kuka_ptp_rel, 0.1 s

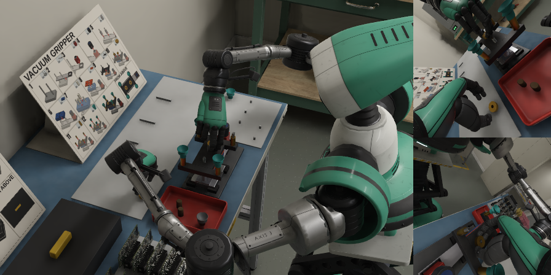R joints 87 40 -65 107 107 -78 -52, 439 -19 107, 15 6 -99, -41 91 -1, 20, tips 14 31 123, 24 67 125, 6 67 125, -10 40 64, -21 40 58. L joints 92 50 -78 87 111 -67 -61, 572 146 54, 16 -1 -99, 0 100 -1, 40, tips 15 -20 125, 24 -74 126, 6 -74 125, -10 -40 66, -21 -39 60. Torso joints 189. Base. Camera 28 1088 1169, 27 -70 -66, -93 -37 0

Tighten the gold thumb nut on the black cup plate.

R: PTP_REL {A1 1.09, A2 1.78, A3 -1.32, A4 4.70, A5 -7.84, A6 2.54, A7 15.27}
R: GRIP(5.3)
R: SET_ring({ring_x 0.0, ring_y 0.0, ring_z -1.1})
L: PTP_REL {A1 0.00, A2 -0.06, A3 -0.01, A4 -0.08, A5 0.00, A6 -0.02, A7 -0.02}
